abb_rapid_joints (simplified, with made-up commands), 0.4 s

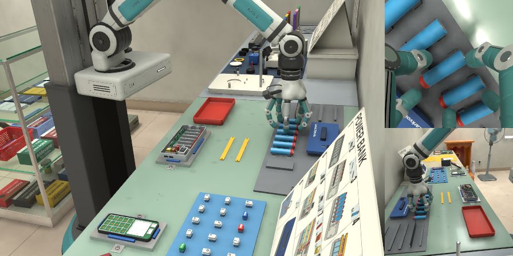R joints -9 45 85 -4 50 -88, 669 84 800, 1 -5 -100, -17 98 -5, 75, tips 0 -42 146, 40 -13 146, 29 40 148, -26 36 147, -40 -13 146. Torso joints 597. Base. Camera 972 -1015 1343, -46 77 -44, 87 48 -7
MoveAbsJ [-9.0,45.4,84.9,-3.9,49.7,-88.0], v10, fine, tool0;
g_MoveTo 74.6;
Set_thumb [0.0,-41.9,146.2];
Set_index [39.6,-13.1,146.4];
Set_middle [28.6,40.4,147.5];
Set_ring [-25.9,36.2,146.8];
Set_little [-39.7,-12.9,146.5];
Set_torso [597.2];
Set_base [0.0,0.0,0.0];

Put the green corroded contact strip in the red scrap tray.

MoveAbsJ [-9.0,44.6,85.0,-4.0,50.3,-88.0], v30, fine, tool0;
g_MoveTo 68.6;
Set_thumb [0.0,-42.0,146.2];
Set_index [39.6,-12.9,146.3];
Set_middle [24.9,34.3,146.2];
Set_ring [-25.1,34.8,146.6];
Set_little [-39.6,-13.5,146.3];
Set_base [0.0,-0.1,0.0];
